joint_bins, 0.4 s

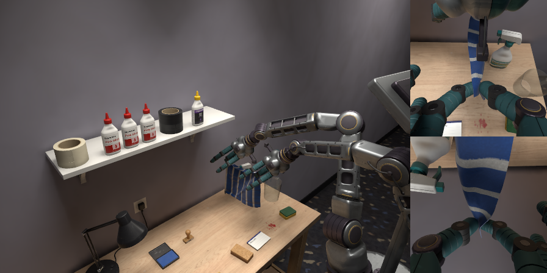R joints 15 -27 -60 108 -53 32 -53, -35 -964 1218, 2 -64 -77, 100 0 3, 0, tips 0 -15 233, 37 124 232, 0 12 236, -37 124 233. L joints -83 48 17 84 -23 30 111, -32 -716 1226, -3 -65 -76, -100 1 3, 0, tips 0 15 233, 37 -125 232, 0 -11 236, -37 -124 232. Torso joints 63. Camera 1111 103 2103, -60 -68 -42, -75 66 -1

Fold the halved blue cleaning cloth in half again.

128 129 128 128 128 128 129 0 128 128 128 128 128 128 128 128 128 128 128 128 128 128 128 128 128 128 127 0 128 128 128 128 128 128 128 128 128 128 128 128 128
